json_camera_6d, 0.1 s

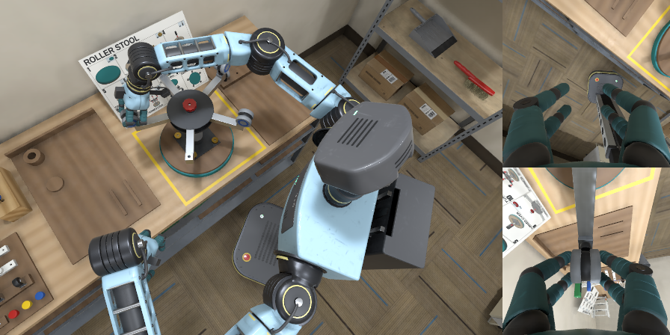R -361 -152 839, -48 45 75, 37 88 -30, 31, tips 18 -25 130, 19 23 131, -19 23 131, -19 -25 131. L -248 220 684, -9 35 93, 29 -88 36, 45, tips 18 30 131, 19 -31 131, -19 -31 131, -19 31 131. Base. Camera 1861, 9 -35 -93
{"right": {"position": [-0.361, -0.152, 0.839], "rotation": [0.798, -0.132, 0.588, 0.366, 0.881, -0.299], "gripper": 0.031, "thumb": [0.018, -0.025, 0.130], "index": [0.019, 0.023, 0.131], "middle": [-0.019, 0.023, 0.131], "ring": [-0.019, -0.025, 0.131]}, "left": {"position": [-0.248, 0.220, 0.684], "rotation": [-0.951, -0.307, 0.024, 0.295, -0.885, 0.361], "gripper": 0.045, "thumb": [0.018, 0.030, 0.131], "index": [0.019, -0.031, 0.131], "middle": [-0.019, -0.031, 0.131], "ring": [-0.019, 0.031, 0.131]}, "base": [0.000, 0.000, 0.000]}

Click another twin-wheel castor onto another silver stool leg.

{"right": {"position": [-0.360, -0.153, 0.838], "rotation": [0.799, -0.135, 0.586, 0.367, 0.882, -0.297], "gripper": 0.016, "thumb": [0.018, -0.003, 0.123], "index": [0.019, -0.008, 0.116], "middle": [-0.019, -0.008, 0.116], "ring": [-0.019, 0.009, 0.116]}, "left": {"position": [-0.249, 0.220, 0.684], "rotation": [-0.951, -0.307, 0.025, 0.295, -0.884, 0.362], "gripper": 0.045, "thumb": [0.019, 0.030, 0.131], "index": [0.019, -0.031, 0.131], "middle": [-0.019, -0.030, 0.131], "ring": [-0.019, 0.031, 0.131]}, "base": [0.000, 0.000, 0.000]}
